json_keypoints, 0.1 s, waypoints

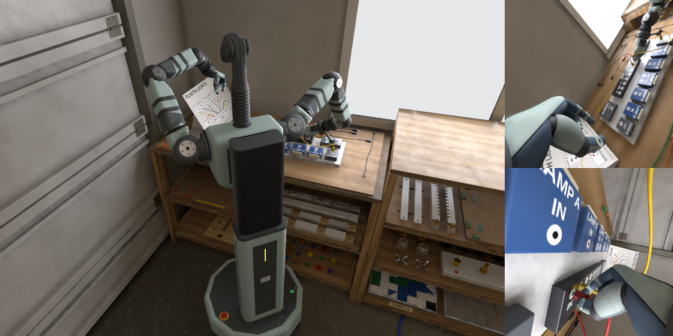R 385 -485 80, 68 -24 -69, 31 95 -2, 0, tips 12 30 104, 13 49 105, 5 38 53, -8 37 46. L 483 -39 378, -1 0 -100, -54 84 0, 13, tips 13 -21 104, 13 -57 105, 5 -37 62, -9 -34 55. Base. Camera -982 333 996, 77 -27 -58, -35 -93 -3
{"right": {"points": [302.9, -456.6, 163.1, 381.7, -494.8, 80.5, 388.0, -475.4, 80.1], "thumb": [12.0, 30.5, 103.8], "index": [13.3, 49.0, 105.2], "middle": [5.5, 38.0, 52.8], "ring": [-8.3, 36.6, 46.5]}, "left": {"points": [484.0, -38.8, 498.5, 474.4, -24.8, 378.5, 492.3, -52.5, 378.4], "thumb": [12.6, -21.5, 104.4], "index": [12.9, -57.4, 105.3], "middle": [5.3, -36.7, 62.3], "ring": [-8.6, -33.5, 55.2]}, "base": [0.0, 0.0, 0.000]}

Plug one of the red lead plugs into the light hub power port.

{"right": {"points": [301.6, -459.3, 158.1, 379.7, -497.9, 75.0, 386.0, -478.9, 74.5], "thumb": [16.1, 45.5, 98.0], "index": [16.1, 32.2, 98.4], "middle": [5.4, 37.6, 53.0], "ring": [-8.3, 36.6, 46.4]}, "left": {"points": [484.4, -39.4, 498.1, 474.8, -25.3, 378.1, 493.5, -53.7, 378.1], "thumb": [13.4, -19.8, 104.7], "index": [12.9, -57.7, 105.3], "middle": [5.2, -36.7, 61.5], "ring": [-8.6, -33.5, 55.3]}, "base": [0.0, 0.0, 0.001]}
